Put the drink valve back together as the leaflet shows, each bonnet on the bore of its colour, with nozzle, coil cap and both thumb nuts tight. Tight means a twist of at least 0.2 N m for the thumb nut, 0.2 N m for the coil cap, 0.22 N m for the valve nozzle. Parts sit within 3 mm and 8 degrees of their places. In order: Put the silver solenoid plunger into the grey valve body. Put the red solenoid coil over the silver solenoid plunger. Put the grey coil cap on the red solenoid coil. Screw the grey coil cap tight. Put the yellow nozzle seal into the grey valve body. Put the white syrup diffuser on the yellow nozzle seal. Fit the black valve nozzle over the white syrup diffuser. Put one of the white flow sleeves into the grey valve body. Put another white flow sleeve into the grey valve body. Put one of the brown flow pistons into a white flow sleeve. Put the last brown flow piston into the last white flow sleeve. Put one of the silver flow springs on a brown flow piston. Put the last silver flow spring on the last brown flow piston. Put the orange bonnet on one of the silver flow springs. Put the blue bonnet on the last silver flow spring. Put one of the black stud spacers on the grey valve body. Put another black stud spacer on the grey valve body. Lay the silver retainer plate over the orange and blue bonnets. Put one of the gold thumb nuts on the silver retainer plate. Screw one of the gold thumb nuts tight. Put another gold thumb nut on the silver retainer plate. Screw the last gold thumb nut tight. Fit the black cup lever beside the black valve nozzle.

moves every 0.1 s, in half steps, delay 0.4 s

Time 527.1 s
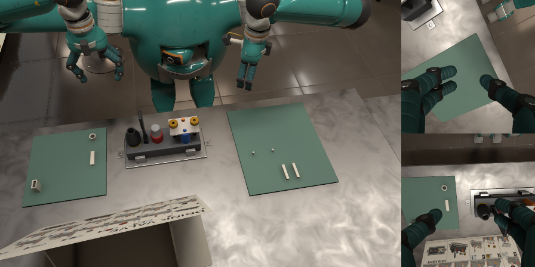C555 R435644395502600499598498518070t500456646i512543647m488543647e369616418 L533656404500600500538500592031t500524645i512477646m488477647e599621431

done
